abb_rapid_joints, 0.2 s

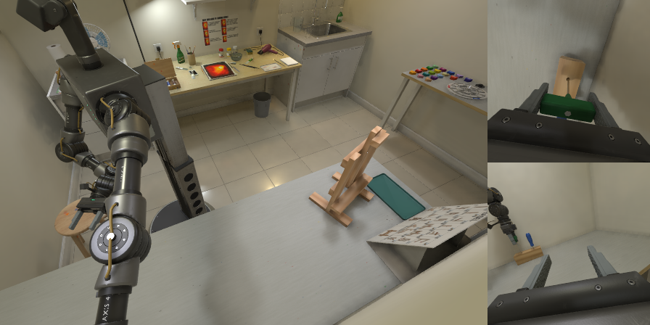R joints 36 -3 -121 89 70 -26 -154, 381 193 196, 70 71 0, 71 -70 0, 70. L joints 64 63 -68 19 -78 -2 23, 396 767 164, 1 0 -100, 36 93 0, 75. Torso joints 887. Base. Camera 193 931 975, -46 -51 -73, -73 68 -2
T_ROB_R: MoveAbsJ [35.7,-2.8,-121.0,88.8,70.1,-26.0,-153.6], vmax, fine, tool0;
T_ROB_R: g_MoveTo 69.7;
T_ROB_L: MoveAbsJ [64.3,62.9,-67.9,19.2,-78.5,-2.4,22.9], vmax, fine, tool0;
T_ROB_L: g_MoveTo 74.9;
Set_torso [886.9];
Set_base [0.0,0.0,0.0];

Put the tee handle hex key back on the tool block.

T_ROB_R: MoveAbsJ [35.8,-2.7,-120.9,89.1,70.1,-26.1,-153.7], vmax, fine, tool0;
T_ROB_L: MoveAbsJ [65.5,59.9,-69.1,11.8,-77.7,-1.6,18.6], vmax, fine, tool0;
T_ROB_L: g_MoveTo 65.4;
Set_torso [885.6];
Set_base [0.1,0.0,0.0];
